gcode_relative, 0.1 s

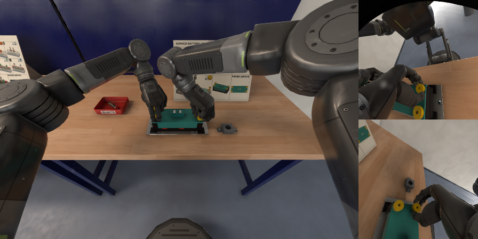R 509 -83 84, 0 -1 -100, -37 -93 1, 18, tips 15 30 124, 24 63 126, 6 63 125, -10 43 56, -22 42 51. L 508 102 84, 0 0 -100, 87 50 0, 17, tips 15 -30 124, 24 -62 125, 6 -62 125, -10 -43 56, -22 -42 51. Base. Head 0 36. Camera 167 1 412, 70 0 -71, 0 -100 0

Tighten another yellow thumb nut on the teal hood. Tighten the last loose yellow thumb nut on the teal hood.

T1 G91 G1 X0.0 Y-0.4 Z0.0 A0.0 B0.0 C0.2 S20.0
T1 M100 (middle) 0.0 1.0 0.1
T2 G91 G1 X0.4 Y0.0 Z-0.5 A-0.1 B0.1 C0.2 S19.8
T2 M100 (thumb) 0.0 1.1 0.1
